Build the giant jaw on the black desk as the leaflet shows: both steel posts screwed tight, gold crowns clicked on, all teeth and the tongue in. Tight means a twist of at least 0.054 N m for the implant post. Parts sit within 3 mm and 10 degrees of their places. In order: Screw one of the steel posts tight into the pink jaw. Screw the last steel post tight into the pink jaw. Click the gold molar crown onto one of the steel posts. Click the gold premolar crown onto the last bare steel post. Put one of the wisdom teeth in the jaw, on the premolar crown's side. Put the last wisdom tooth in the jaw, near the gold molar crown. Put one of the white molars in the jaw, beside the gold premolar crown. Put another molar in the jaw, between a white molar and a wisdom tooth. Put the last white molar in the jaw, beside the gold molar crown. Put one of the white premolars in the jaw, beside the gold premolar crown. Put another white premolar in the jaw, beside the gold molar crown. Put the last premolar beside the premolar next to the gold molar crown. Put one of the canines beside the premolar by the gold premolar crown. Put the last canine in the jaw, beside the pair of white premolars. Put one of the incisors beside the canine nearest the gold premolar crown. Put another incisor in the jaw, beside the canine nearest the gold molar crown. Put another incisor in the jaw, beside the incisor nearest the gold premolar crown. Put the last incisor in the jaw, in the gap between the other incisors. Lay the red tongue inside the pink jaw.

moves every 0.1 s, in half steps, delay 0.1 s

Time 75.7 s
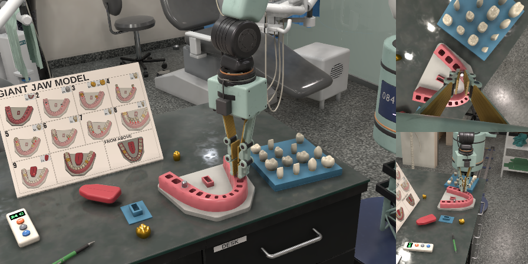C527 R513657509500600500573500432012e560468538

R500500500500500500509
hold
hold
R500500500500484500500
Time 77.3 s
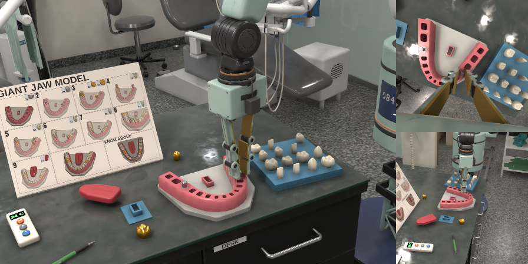C527 R513658509500600500573500569021e560468537

R500500500500418500500
R500500500500418500500
R500500500500416500500
R500500500500416500500
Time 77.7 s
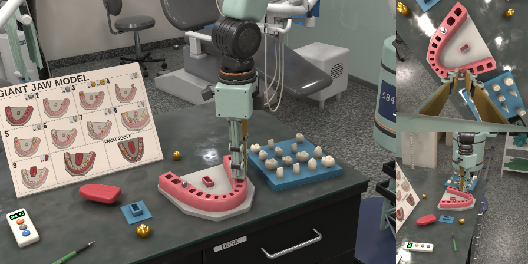C527 R513658509500600500521500598021e560468537

R500500500500416500500
R500500500501418498500
R500500500501418498500
R500500500500418500500
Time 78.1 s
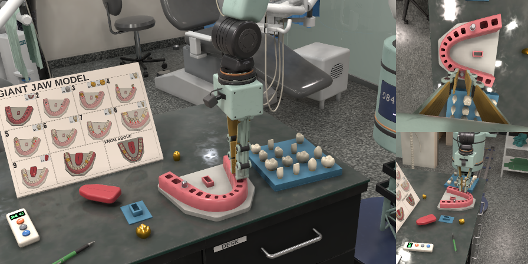C527 R513658509500600500462500592021e560468537

R500500500500438500500
R500500500500470500500
hold
hold
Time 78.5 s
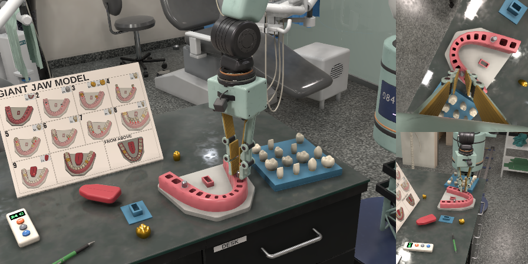C527 R513658509500600500426500568021e560468537

R500500500500502500487
hold
R500500500500500500500
hold
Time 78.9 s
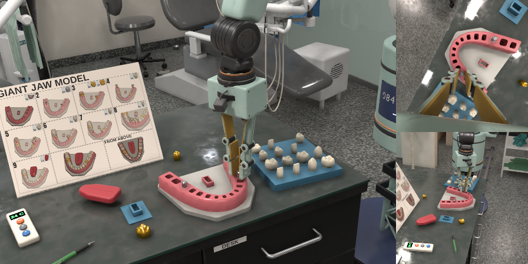C527 R513658509500600500427500568017e560468537

hold
hold
hold
R500500500500522500490
R500500500500554500500
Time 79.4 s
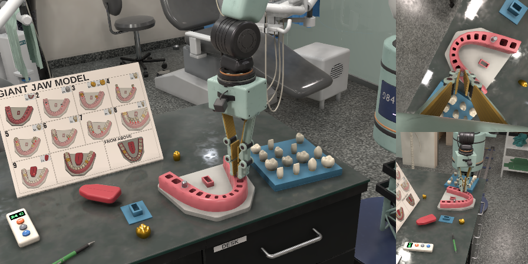C527 R513658509500600500427500569012e560469537

R500500500500578500500
R500500500500586500500
R500500500500586500500
R500500500500584500500
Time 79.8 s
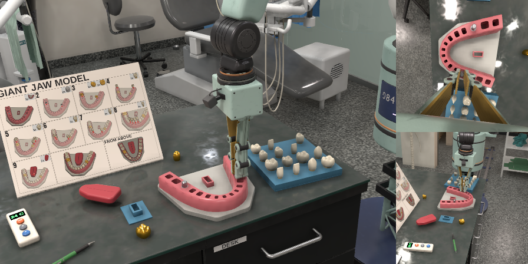C527 R513658509500600500474500597012e559469538

R500500500500584500500
R500500500500586500500
R500500500500586500500
R500500500500586500500
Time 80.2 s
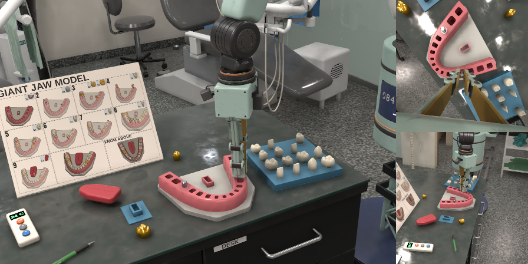C527 R513658509500600500535500594012e559469538

R500500500500584500500
R500500500500584500500
R500500500500586500500
R500500500500586500500
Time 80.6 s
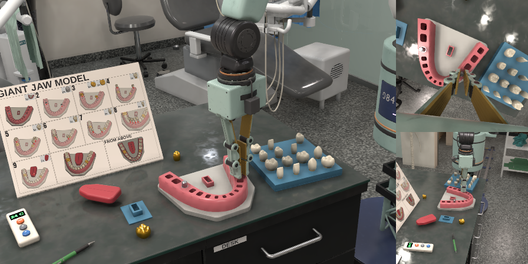C527 R513658509500600500583500556012e559468538

R500500500500586500500
R500500500500586500500
R500500500500568500500
R500500500500536500500
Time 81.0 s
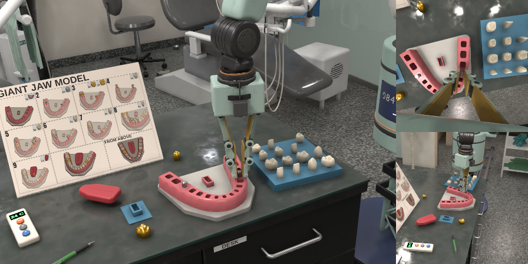C527 R513658509500600500600500499013e559468538

hold
hold
hold
R500500500500500500532
hold
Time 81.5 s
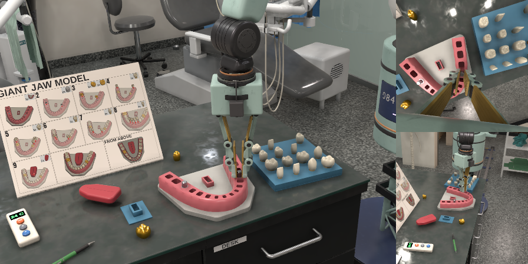C527 R513658509500600500600500490012e559468538

hold
hold
hold
hold
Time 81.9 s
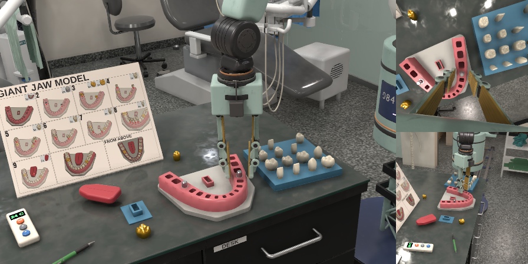C527 R513658509500600500600500490045e559468538

R500490500
R500476500
R482468489500504500500
R453472468500512500500
R425484448502518499500
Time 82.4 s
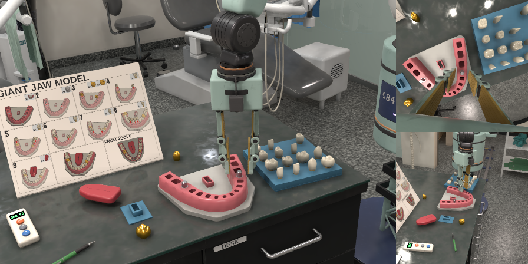C527 R512654508500600499599500489045e561466539

R413492440502522499500
R410498437500522500500
R409500439498522501500
R410502437497520503500
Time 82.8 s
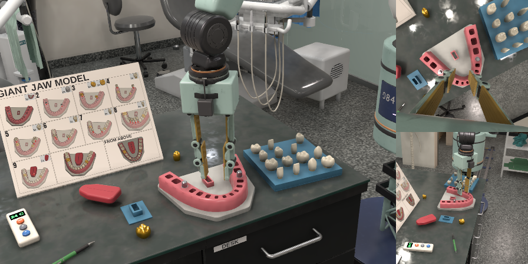C527 R496651497502600501597499475045e556474535

R410502437499520504500
R410504437499520504500
R407506439498522506500
R409512439496522505500
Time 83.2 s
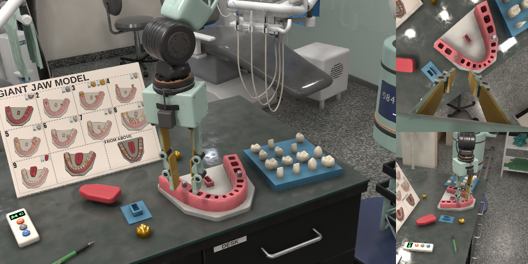C527 R477651484502600501592498461045e549487530

R411518440496522505500
R421530447496520505500
R437546457496520505500
R460548472496516505500
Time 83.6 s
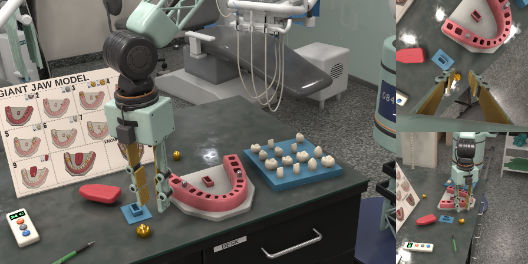C527 R460654472502600501585499447045e541505525

R481534486
R495512496
hold
hold
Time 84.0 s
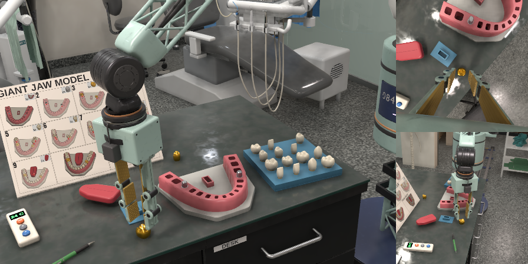C527 R454661468501600501581499441045e538515522

R500510500
R498520499
R498536499
R498540499
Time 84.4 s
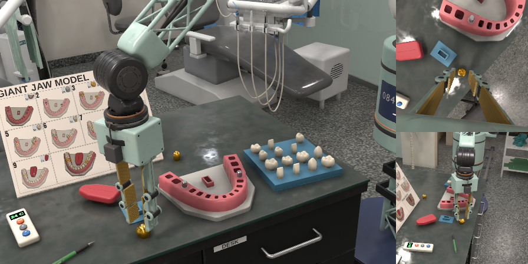C527 R454662468500600500581500442045e538515522

R500532500
R500518500
hold
hold
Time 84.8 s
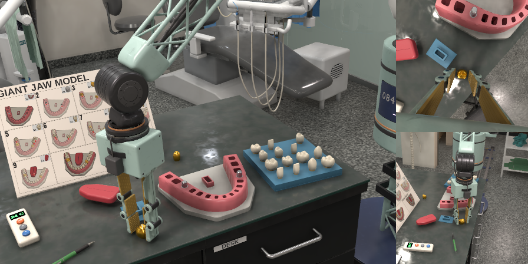C527 R454669468500600500581500442045e537519522

hold
R500500500500500500460
R500500500500500500460
R500500500500500500460
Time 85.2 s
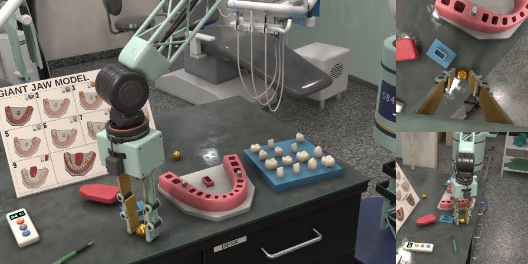C527 R454669468500600500581500442045e537519522

hold
R500500500500500500464
hold
R500498500
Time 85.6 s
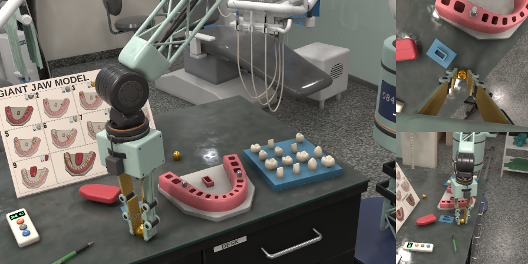C527 R454669468500600500581500442030e537519522

R500486500
R500468500
R505442505500506500500
R511424513502510501500
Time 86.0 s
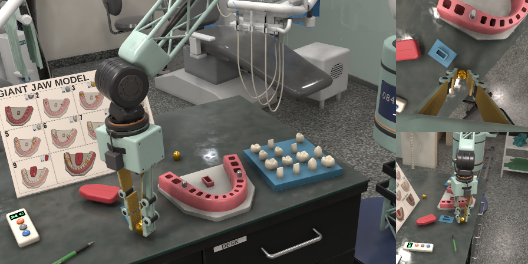C527 R454665468500600500581500441030e538517522

R524418534502512499500
R539428553501512498500
R553452571501512496500
R563472580501512496500
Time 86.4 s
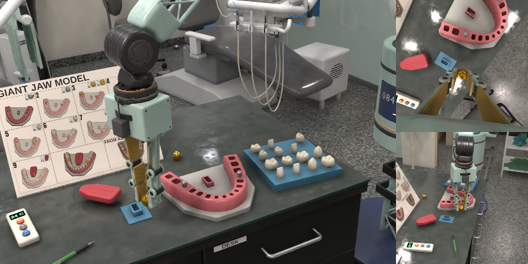C527 R460650476498600499576501434030e543500527

R566492585504512495500
R566502585504512495500
R558516576504512495500
R548528565503510497500
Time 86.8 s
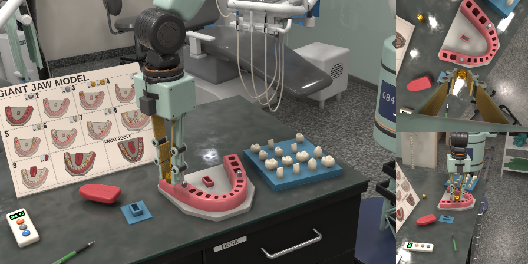C527 R473648493498600499570500428030e548483536

R530526540503506497500
R513514514
hold
hold
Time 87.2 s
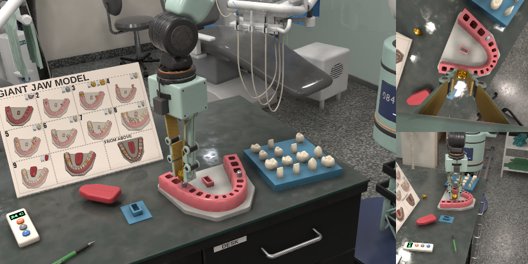C527 R478652500500600500567500426030e549480539

hold
hold
R499502502
R499506502
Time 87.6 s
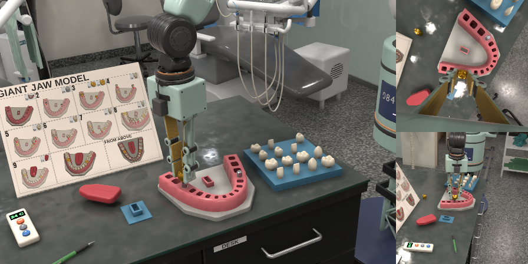C527 R478652500500600500567500426030e548481539

R500510500
R500512500
R498512499
R498512499
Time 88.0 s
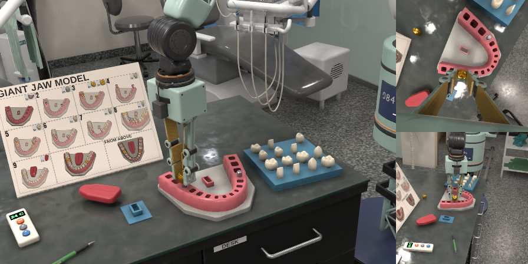C527 R478654500500600500567500426030e548482539

R500514500
R500512500
R500518500
R500522500
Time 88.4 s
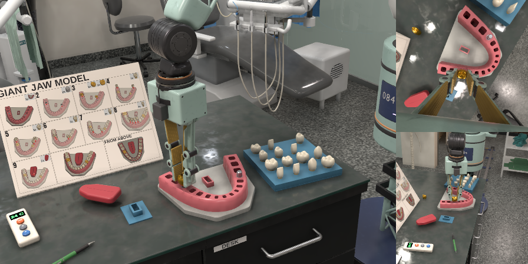C527 R478655500499600500567500426030e547483538

R500526500
R500530500
hold
R500500500
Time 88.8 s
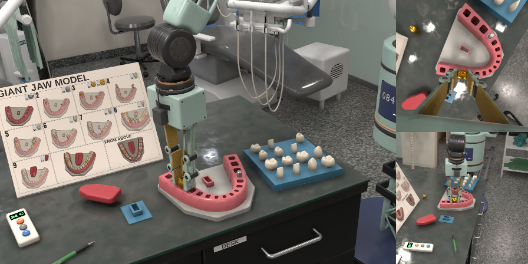C527 R478658500500600500567500426030e546484538

hold
hold
hold
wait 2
R501498502
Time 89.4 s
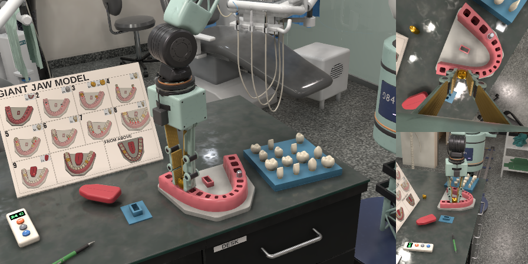C527 R478658500500600500567501426030e546484538

R501496502
hold
hold
hold
R500500500500500500500
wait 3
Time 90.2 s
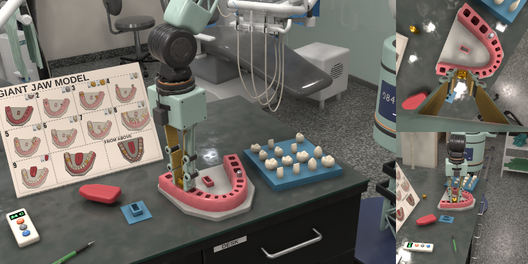C527 R478658500500600501567501426030e546484538

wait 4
R500500500500500500515
R500500500500500500504
R500494500
R500472500
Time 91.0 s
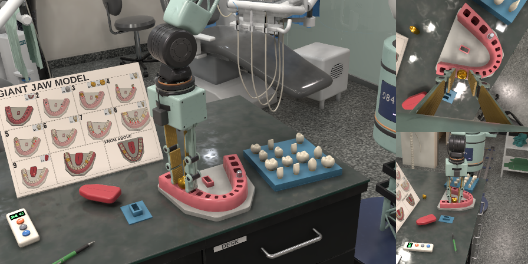C527 R478658500500600501567501425045e546485537

R500454508498496499500
R495454540498484499500
R491474576501472498500
R486488596501464498500
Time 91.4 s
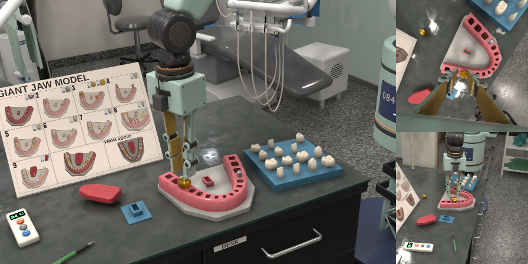C527 R477650505499600500572500431034e549479541

R487494600501464498500
R486498602501464498500
R486500602502464501500
R486504602502464501500
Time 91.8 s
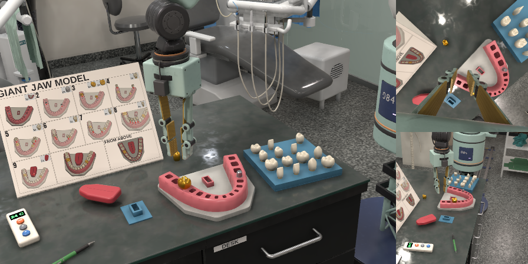C527 R475649526500600499588500452034e546475554

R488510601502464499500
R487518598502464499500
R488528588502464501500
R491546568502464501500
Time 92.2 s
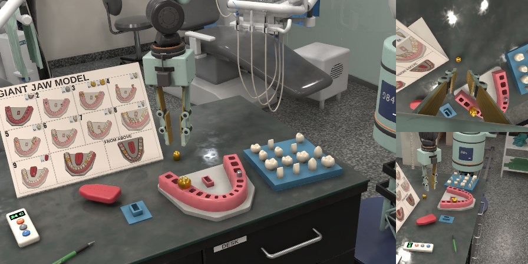C527 R472651546500600499597500477034e542473566

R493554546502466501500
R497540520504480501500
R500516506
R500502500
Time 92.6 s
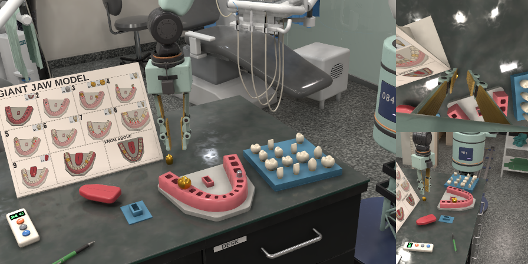C527 R471660555501600499600499496034e537479572

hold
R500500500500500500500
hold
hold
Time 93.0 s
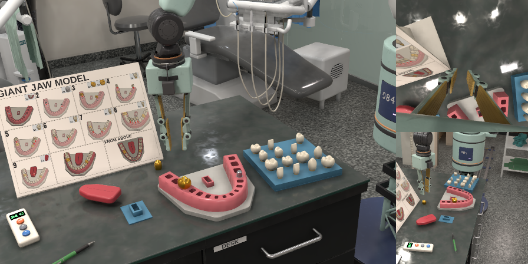C527 R471660554500600500600500495034e536479571

R498488499
R495474496
R470468473500494500500
R444480449500488500500
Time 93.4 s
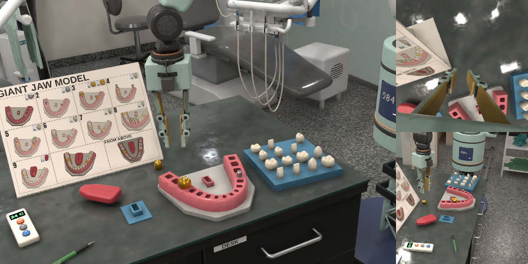C527 R470656554500600500600500496034e538477572

R433510442501484498500
R444534449500484500500
R465534469499490502500
R487518488
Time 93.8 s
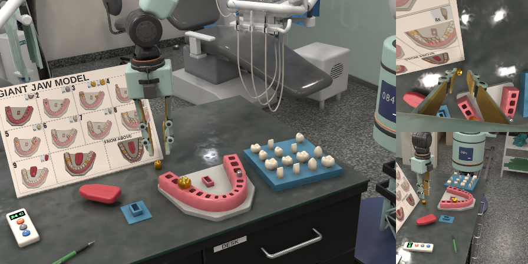C527 R458659543501600500600499506034e534485566

R498504499
hold
hold
R499510502500496500500
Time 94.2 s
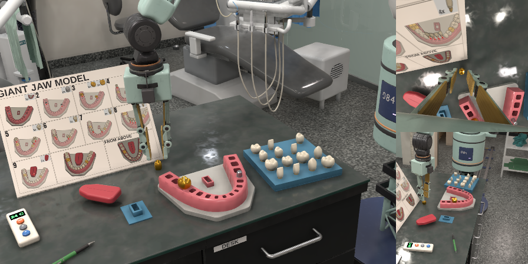C527 R457660543500600500600500507034e533488565

R499522502500494500500
R498538501
R500540500
R500532500
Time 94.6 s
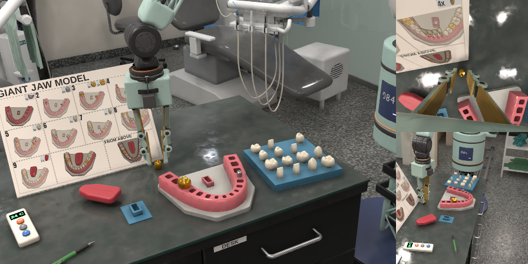C527 R457665543500600500600500509034e531490565

R500518500
R500504500499498502500
R500502500
hold
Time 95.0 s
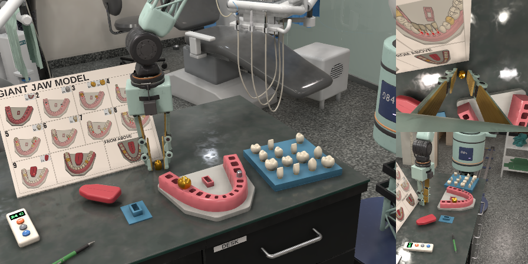C527 R457669543500600500599500510034e529494564

hold
R500500500500500500466
hold
hold
hold
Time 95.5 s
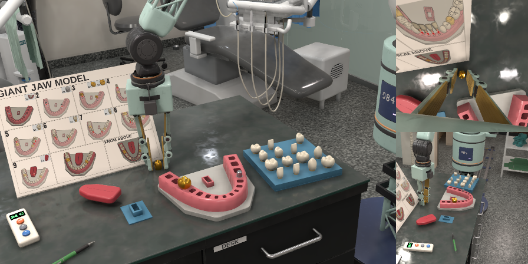C527 R457669543500600500599500510026e529493564

hold
hold
R500498500
R500486500
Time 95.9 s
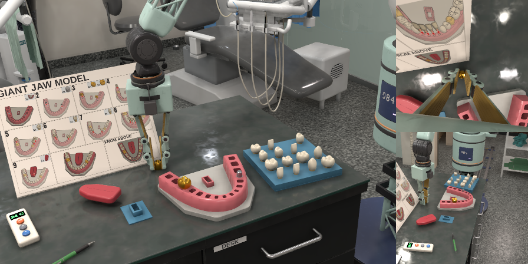C527 R457669543500600500599500510020e529493564

R502468499500496500500
R508442494500476500500
R520424489501454498500
R542422474501442498500
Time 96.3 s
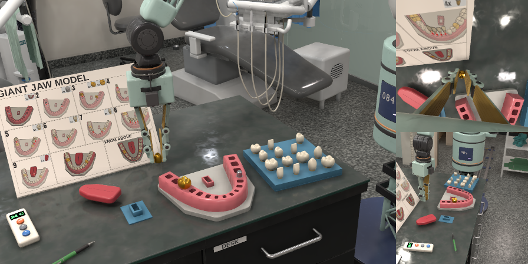C527 R457663542499600500599501517019e532489565

R565434460501440498500
R583456448502440499500
R590470446503440497500
R593486443501440496500
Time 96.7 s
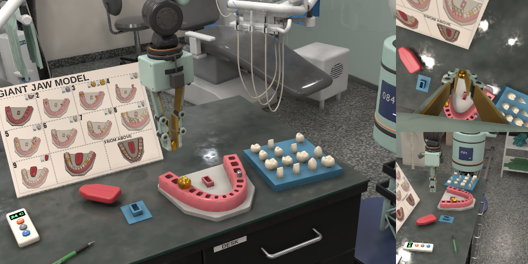C527 R472648534498600500580502560019e543474561

R595494442499440496500
R598500440499440496500
R598502440501440496500
R595504442501440496500
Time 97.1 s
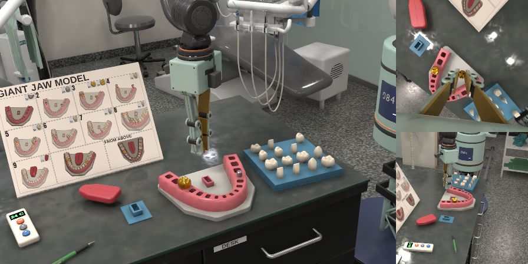C527 R491647522498600500547501588019e553467552

R595508443499440496500
R585518449499440496500
R572526458499444496500
R542524474499464496500
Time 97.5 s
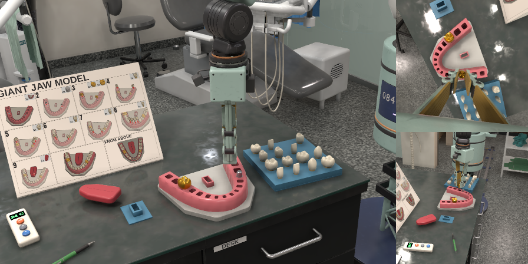C527 R510649511498600500505500600019e562463543

R515514490
hold
hold
hold
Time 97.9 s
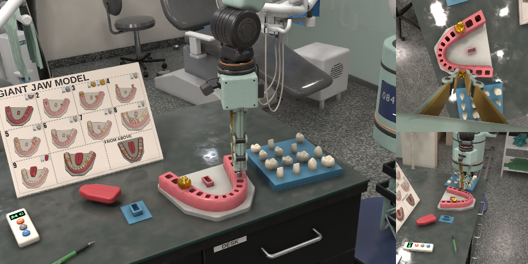C527 R513652509500600500495500600019e562464539

hold
R500502500
R500506500
R500510500
R500512500
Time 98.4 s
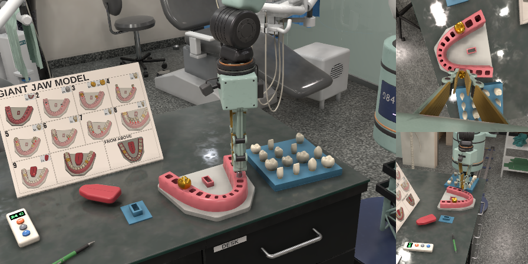C527 R513652509500600500495500600019e562465539

R500512500
R500512500
R500512500
R500512500
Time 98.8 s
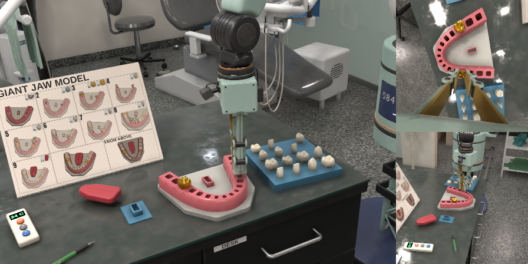C527 R513655509500600500495500600019e561467539

R500512500
R500512500
R500510500
R498512499
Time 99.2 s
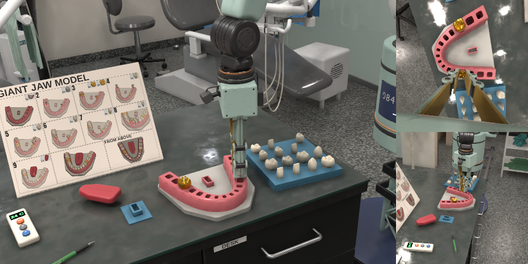C527 R513657509500600500495500600019e560468538

hold
hold
R500506500
R500500500
